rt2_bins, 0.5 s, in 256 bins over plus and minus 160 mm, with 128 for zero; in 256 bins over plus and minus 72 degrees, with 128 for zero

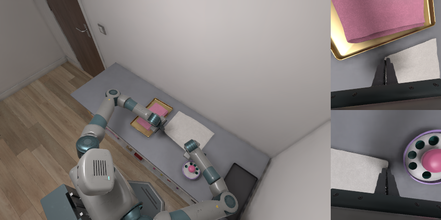R 598 -64 33, 23 5 -97, -96 -17 -24, 3. L 563 232 37, 29 5 -95, 95 5 30, 4. Base. Camera 168 -297 1283, 35 44 -83, 76 -65 -1

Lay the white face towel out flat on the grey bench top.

0 129 128 128 127 130 128 221 126 128 127 128 130 128 217 128 128 128
